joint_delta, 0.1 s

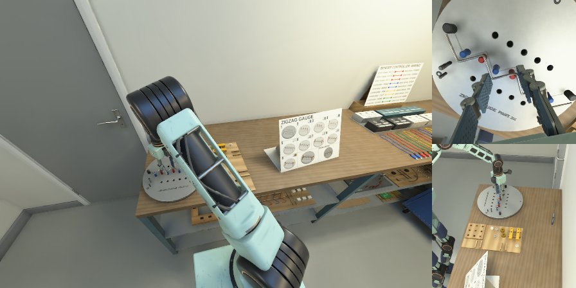R joints -38 46 -13 87 13 48 156, 523 268 63, 0 0 -100, 70 -72 0, 47. Torso joints 441. Base. Camera 1 118 694, 71 -15 -69, -20 -98 0

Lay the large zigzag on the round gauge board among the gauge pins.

R501505501498501497499487 B500500500
